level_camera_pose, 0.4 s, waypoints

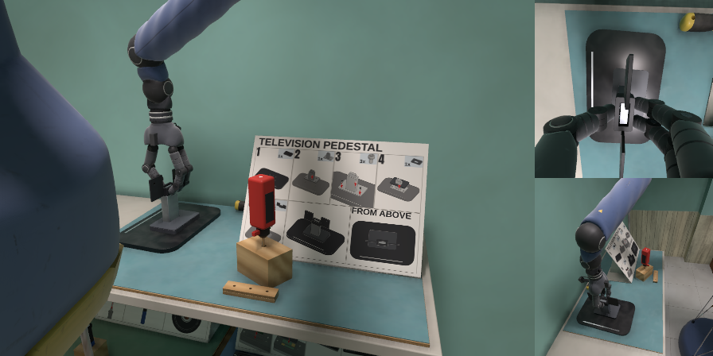R -278 338 1038, 2 100 -1, 94 -2 -35, 22, tips 0 -22 176, 15 22 177, -15 22 178. Base. Camera 1290, 0 29 96, 100 1 0
R431584510502600499594498465022t500500500i500500500m500500500 B500500500

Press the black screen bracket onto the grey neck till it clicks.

R430585509502600499594498466030t500495500i500504500m500504500
